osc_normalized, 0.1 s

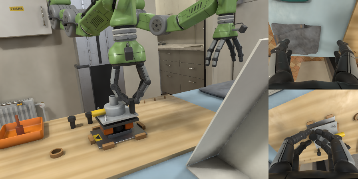R 611 -99 125, 0 0 -100, -29 -96 0, 10, tips 19 -13 147, 18 13 147, -18 13 147, -18 -13 147. L 478 386 153, 0 0 -100, 0 -100 0, 126, tips 18 74 147, 18 -74 147, -18 -74 147, -18 74 147. Base. Camera 1091 -290 280, -89 38 -25, 41 91 -9

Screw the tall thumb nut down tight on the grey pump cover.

[0.000, 0.000, -0.012, -0.001, 0.002, 0.360, 0.83, 0.000, 0.000, 0.000, 0.000, 0.000, 0.000, 0.000, 0.000, 0.000, 0.000, 0.000, 0.000, 0.000, 0.000, 0.000, 0.000, 0.000, 0.000, -1.00, 0.000, 0.000, 0.000, 0.000, 0.000, 0.000, 0.000, 0.000, 0.000, 0.000, 0.000, 0.000, 0.000, 0.000, 0.000]
